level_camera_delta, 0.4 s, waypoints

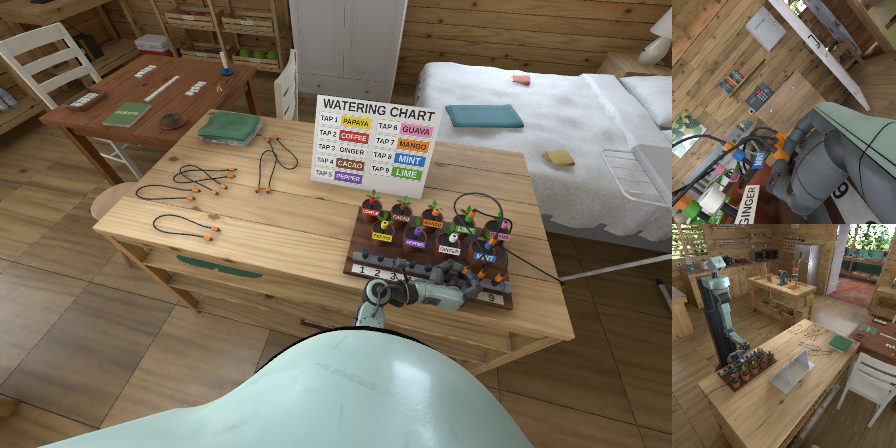R 356 664 351, 72 10 68, 69 -4 -72, 0, tips 29 43 128, 25 69 131, 9 54 76, -13 52 68. Base. Camera 1548, 0 79 61, 100 0 0

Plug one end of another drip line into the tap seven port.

R501502501500500499513t493490501i498510498m500499507r500499506 B500500500
